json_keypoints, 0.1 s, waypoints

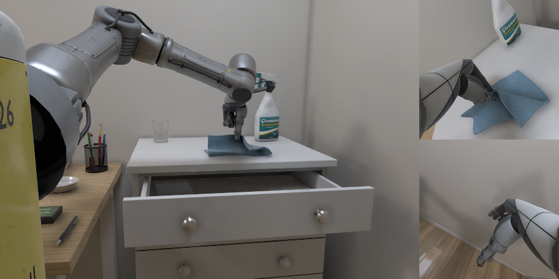R 555 22 358, 0 0 -100, 100 0 0, 104, tips 9 -10 133, 25 112 135, 7 113 135, -11 113 131. L 455 811 163, -1 5 -100, 0 -100 -5, 0, tips 16 -39 136, 18 -55 135, 7 -48 67, -11 -46 60. Camera 226 -146 320, 14 97 -17, 99 -15 0
{"right": {"points": [555.5, 22.2, 478.3, 493.5, 22.0, 358.3, 617.2, 22.0, 358.2], "thumb": [8.8, -9.9, 133.1], "index": [24.9, 112.2, 134.9], "middle": [6.5, 112.7, 135.4], "ring": [-11.4, 113.1, 131.4]}, "left": {"points": [455.5, 805.7, 282.6, 454.6, 801.2, 162.3, 454.6, 821.1, 163.2], "thumb": [16.5, -38.9, 135.8], "index": [17.9, -55.0, 135.5], "middle": [6.8, -48.3, 67.4], "ring": [-11.0, -46.3, 60.1]}}

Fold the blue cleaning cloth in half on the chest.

{"right": {"points": [555.7, 21.9, 478.3, 493.7, 21.8, 358.3, 617.4, 21.7, 358.2]}, "left": {"points": [455.3, 837.4, 259.7, 455.4, 821.9, 140.2, 455.5, 841.9, 139.3], "thumb": [18.5, -55.7, 130.6], "index": [19.9, -41.2, 130.6], "middle": [6.7, -48.0, 68.3], "ring": [-11.0, -46.3, 60.0]}}
